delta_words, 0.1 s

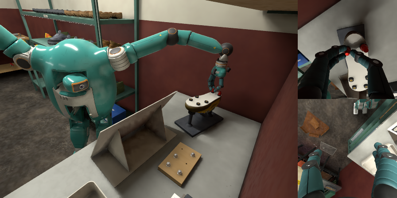R -671 132 438, 0 100 0, 100 0 7, 126, tips 0 -75 146, 12 74 147, -12 74 147. L 415 400 823, 0 100 1, 34 1 -94, 8, tips 0 15 145, 12 -9 146, -12 -10 146. Base. Camera 600, 2 51 86, 100 -4 0

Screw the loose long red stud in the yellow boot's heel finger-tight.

R left 1 tipaway 0 L left 2 up 23 near 3 cw 1 open 4t500502500i500496500m500496500 B500500500
